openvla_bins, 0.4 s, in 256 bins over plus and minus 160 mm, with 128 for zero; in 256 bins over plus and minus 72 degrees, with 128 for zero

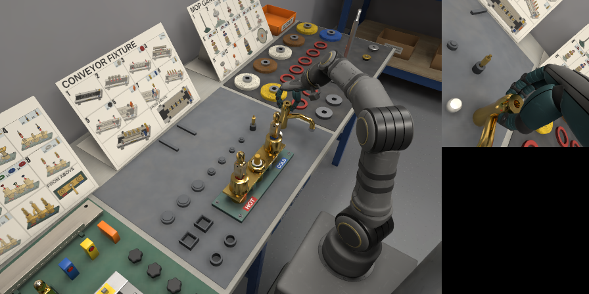R 213 -133 1081, -2 68 73, -81 -44 39, 24, tips 13 21 104, 21 57 105, 6 58 105. Base. Camera 779, -1 -69 -72

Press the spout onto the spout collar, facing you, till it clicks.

119 100 73 128 128 127 28 129 133 125 128 125 127 128 126 127 128 128 128
